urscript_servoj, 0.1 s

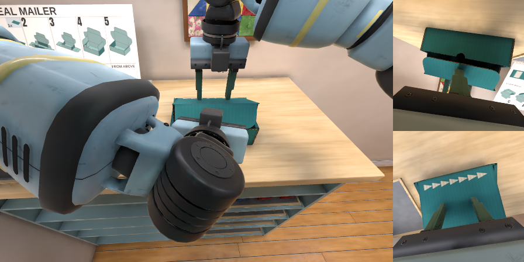R joints 141 16 -86 77 103 -102 64, 564 -64 969, 0 0 -100, -3 -100 0, 60. L joints 149 8 -102 128 -140 90 113, 480 -55 956, 88 -24 -41, 26 96 0, 0. Torso joints 278. Base. Head -3 46. Camera 233 -4 1180, 70 -4 -72, -5 -100 0
servoj([2.4651, 0.2842, -1.4989, 1.3401, 1.8063, -1.7733, 1.1167]) # right
rq_move(115) # right
servoj([2.5951, 0.1426, -1.7793, 2.2384, -2.4415, 1.5700, 1.9678]) # left
rq_move(255) # left
set_torso([0.278])
set_base([0.000, 0.000, 0.0000])
set_head([-0.0508, 0.8001])

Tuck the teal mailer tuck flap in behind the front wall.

servoj([2.4641, 0.2849, -1.4990, 1.3422, 1.8061, -1.7725, 1.1183]) # right
servoj([2.5830, 0.1431, -1.7925, 2.2292, -2.4590, 1.5610, 1.9675]) # left
